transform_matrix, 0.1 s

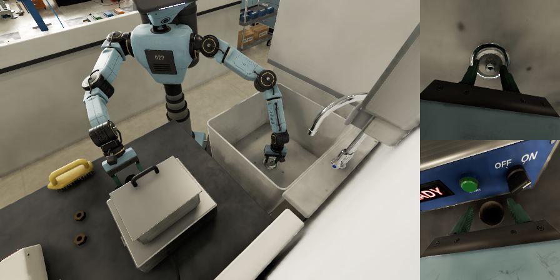R 683 23 890, 40 41 -82, 71 -70 0, 74. L 302 628 571, 0 0 -100, 0 -100 0, 46. Camera 1006 361 1554, -64 -9 -76, -12 99 -2
right matrix: 0.577 0.709 0.405 0.683 0.581 -0.705 0.407 0.023 0.574 0.001 -0.819 0.890; gripper: 0.074
left matrix: 1.000 0.001 -0.002 0.302 0.001 -1.000 -0.001 0.628 -0.002 0.001 -1.000 0.571; gripper: 0.046

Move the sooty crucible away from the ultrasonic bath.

right matrix: 0.577 0.709 0.406 0.683 0.581 -0.706 0.406 0.022 0.574 0.001 -0.819 0.890; gripper: 0.040
left matrix: 1.000 0.001 -0.002 0.302 0.001 -1.000 -0.001 0.628 -0.002 0.001 -1.000 0.570
